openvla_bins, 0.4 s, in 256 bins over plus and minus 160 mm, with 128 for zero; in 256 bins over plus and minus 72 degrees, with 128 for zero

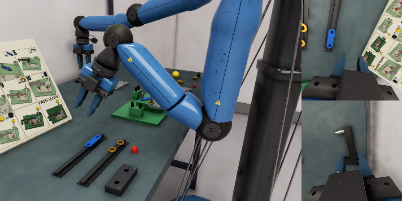R -354 -179 1266, -3 93 37, -94 -15 30, 36. L -190 19 683, -49 78 40, -84 -55 4, 33. Base. Camera 379, 3 -93 -37

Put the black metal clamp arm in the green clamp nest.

128 133 130 128 128 128 99 128 133 130 128 128 128 90 128 128 128
